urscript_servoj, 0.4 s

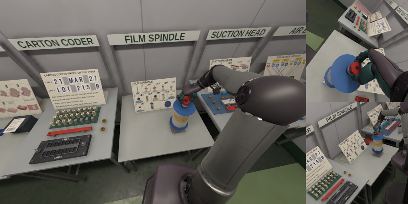R joints 10 25 5 87 34 81 -114, 497 61 337, 0 0 -100, -18 98 0, 37, tips 13 21 124, 24 73 125, 7 73 124, -10 40 60, -21 40 54. Torso joints 662. Base. Head 13 48. Camera 20 171 826, 65 15 -74, 22 -98 0
servoj([0.1703, 0.4353, 0.0940, 1.5162, 0.5875, 1.4117, -1.9983])
rq_move(157)
set_thumb([0.013, 0.021, 0.124])
set_index([0.024, 0.073, 0.125])
set_middle([0.007, 0.073, 0.124])
set_ring([-0.010, 0.040, 0.060])
set_little([-0.021, 0.040, 0.054])
set_torso([0.662])
set_base([0.000, 0.000, 0.0000])
set_head([0.2238, 0.8377])

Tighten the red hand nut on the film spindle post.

servoj([0.0755, 0.1478, -0.0001, 1.8919, 0.7016, 0.7680, -1.2838])
rq_move(195)
set_thumb([0.019, 0.049, 0.116])
set_index([0.022, 0.059, 0.122])
set_middle([0.005, 0.060, 0.121])
set_ring([-0.010, 0.041, 0.057])
set_little([-0.021, 0.041, 0.051])
set_head([0.2221, 0.8384])
